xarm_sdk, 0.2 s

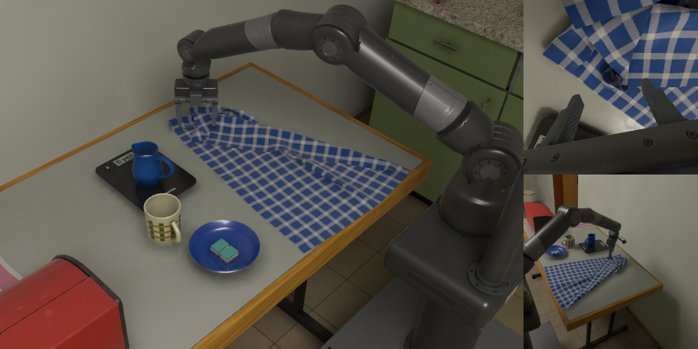R 759 225 62, 0 1 -100, -68 -73 0, 80. Camera -289 1134 1077, 50 -57 -66, -72 -69 5
arm.set_servo_cartesian([759.4, 225.1, 62.3, -179.7, 0.1, -42.8])
arm.set_gripper_position(619)

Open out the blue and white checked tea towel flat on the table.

arm.set_servo_cartesian([759.5, 227.5, 41.0, -180.2, 0.2, -52.3])
